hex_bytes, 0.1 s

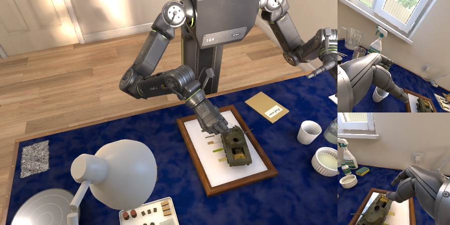R 146 591 460, 66 76 1, 14 -11 -98, 11, tips 12 23 105, 13 56 106, 6 37 62, -8 34 56, -17 33 50. L 475 556 598, -73 32 -60, -64 -1 77, 81, tips 13 10 103, 18 -89 104, 3 -89 105, -11 -90 102, -24 -88 86. Camera 780, -4 75 66, 100 5 0

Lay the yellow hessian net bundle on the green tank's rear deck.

done
